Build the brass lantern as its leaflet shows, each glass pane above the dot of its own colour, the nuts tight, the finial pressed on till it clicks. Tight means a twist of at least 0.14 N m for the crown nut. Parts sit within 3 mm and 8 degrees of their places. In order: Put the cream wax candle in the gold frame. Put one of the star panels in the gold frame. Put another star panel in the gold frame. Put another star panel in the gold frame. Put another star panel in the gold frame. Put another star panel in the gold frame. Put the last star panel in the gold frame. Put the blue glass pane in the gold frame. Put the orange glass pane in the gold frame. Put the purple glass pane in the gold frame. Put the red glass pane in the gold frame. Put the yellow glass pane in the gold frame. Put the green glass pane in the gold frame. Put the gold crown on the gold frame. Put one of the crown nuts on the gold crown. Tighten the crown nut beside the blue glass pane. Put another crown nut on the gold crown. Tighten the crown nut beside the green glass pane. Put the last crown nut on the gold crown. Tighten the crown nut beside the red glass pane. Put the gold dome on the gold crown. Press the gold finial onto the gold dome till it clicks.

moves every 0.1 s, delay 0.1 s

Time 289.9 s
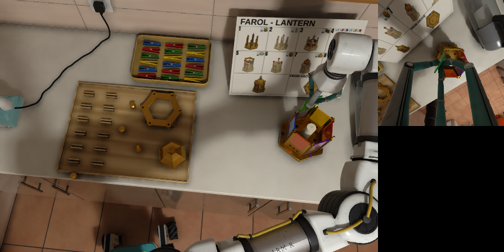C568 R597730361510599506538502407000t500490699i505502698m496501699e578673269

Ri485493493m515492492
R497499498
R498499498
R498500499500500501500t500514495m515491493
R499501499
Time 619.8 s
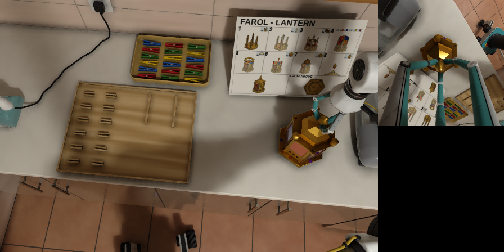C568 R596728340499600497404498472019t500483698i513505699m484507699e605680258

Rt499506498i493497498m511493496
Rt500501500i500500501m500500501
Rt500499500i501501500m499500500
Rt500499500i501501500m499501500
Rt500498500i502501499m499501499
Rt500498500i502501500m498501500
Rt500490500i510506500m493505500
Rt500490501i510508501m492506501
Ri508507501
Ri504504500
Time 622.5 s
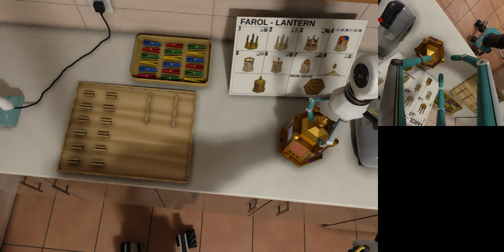C568 R585710325501600499403501475062t500462699i532519699m468519700e607676250

R464494455499504501500t500494500i506503500m494503500e506498470
R465494456t500498500i502501500m498501500e504499472
R469494460499503501500t500495500i505503500m495503500e504498474
R473495465499503501500t500498500i502501500m498502500
R479496473t500496500i503502500m497502500
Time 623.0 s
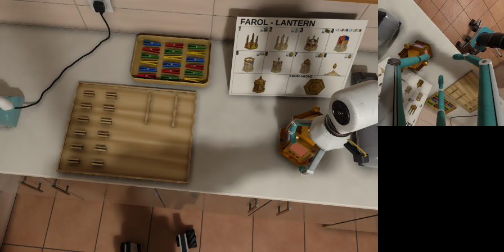C568 R572708307501600499402500480075t500456699i538522699m462522700e609675240

R484497481m498501500
R491498489
hold
hold
hold
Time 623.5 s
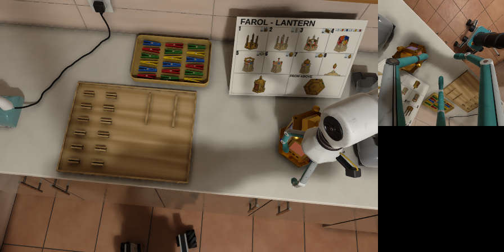C568 R568707303500600498402500481079t500454699i539523699m460523700e609675237

hold
hold
hold
hold
hold
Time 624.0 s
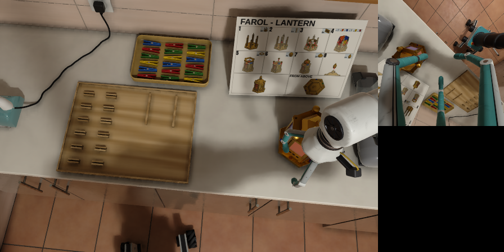C568 R568707303500600498402499481079t500454699i539523699m460523700e609675237

hold
hold
hold
hold
hold
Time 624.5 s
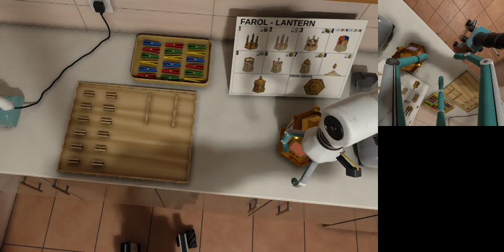C568 R568707303500600498402499481079t500454699i539523699m460523700e609675237

done
